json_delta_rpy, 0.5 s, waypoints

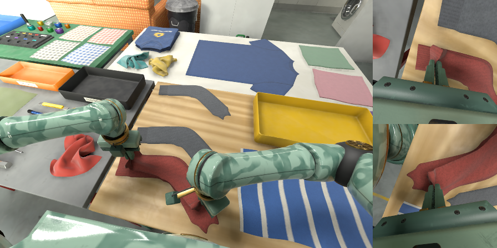R 248 -15 905, 0 0 -100, 73 68 0, 3. L 343 250 904, 0 0 -100, 16 -99 0, 5. Base. Head 10 52. Camera 127 13 1406, 61 11 -79, 17 -99 0

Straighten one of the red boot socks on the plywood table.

{"right": {"position": {"x": -10.9, "y": -0.4, "z": -29.9}, "rotation": {"roll": 0.1, "pitch": 0.0, "yaw": 0.0}, "grip": 0.00}, "left": {"position": {"x": -12.8, "y": 0.8, "z": -29.3}, "rotation": {"roll": 0.0, "pitch": -0.1, "yaw": -0.1}, "grip": 0.06}, "base": {"forward": 0.2, "left": 0.0, "turn_left": 0.0}}
